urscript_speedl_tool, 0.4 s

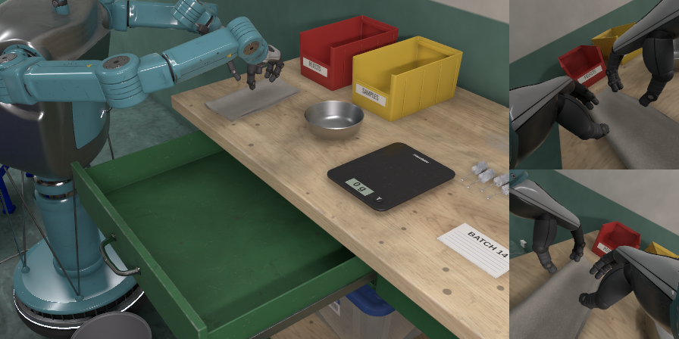R -7 624 1378, -15 94 30, 71 -11 70, 44, tips 15 17 124, 21 76 125, 4 76 125. L -42 632 1446, 23 94 -25, -90 11 -42, 44, tips 15 -17 124, 21 -77 126, 4 -76 125. Camera 846, -2 55 84, 100 4 0

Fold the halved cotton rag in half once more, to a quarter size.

speedl(in_tool([-0.024, 0.008, 0.048, 0.08, 0.04, -0.12]), a=5) # right
rq_move(138) # right
set_thumb([0.000, 0.000, 0.000]) # right
set_index([0.000, 0.000, 0.000]) # right
set_middle([0.000, 0.000, 0.000]) # right
speedl(in_tool([0.000, 0.024, 0.041, 0.01, 0.00, -0.12]), a=5) # left
rq_move(138) # left
set_thumb([0.000, 0.000, 0.000]) # left
set_index([0.000, 0.000, 0.000]) # left
set_middle([0.000, 0.000, 0.000]) # left
